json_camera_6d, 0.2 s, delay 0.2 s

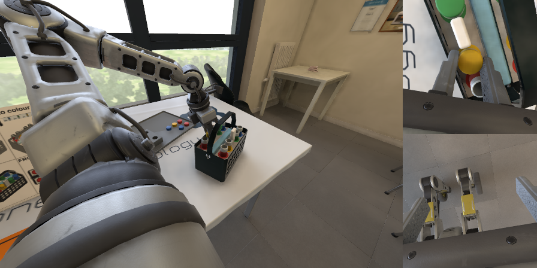R 369 170 11, 0 81 59, 53 50 -69, 110. L 30 -5 502, 28 69 67, 42 54 -73, 28. Base. Head 58 36. Camera 1192, 0 -81 -59
{"right": {"position": [0.369, 0.170, 0.011], "rotation": [0.848, -0.311, 0.430, 0.530, 0.497, -0.687], "gripper": 0.110}, "left": {"position": [0.030, -0.005, 0.502], "rotation": [0.863, -0.486, 0.140, 0.421, 0.538, -0.730], "gripper": 0.028}, "base": [0.000, 0.000, 0.000], "head": [1.012, 0.627]}

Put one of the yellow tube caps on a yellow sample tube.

{"right": {"position": [0.369, 0.170, 0.012], "rotation": [0.848, -0.311, 0.430, 0.530, 0.497, -0.687], "gripper": 0.110}, "left": {"position": [0.029, -0.005, 0.502], "rotation": [0.863, -0.486, 0.140, 0.421, 0.538, -0.730], "gripper": 0.043}, "base": [0.000, 0.000, 0.000], "head": [1.010, 0.627]}
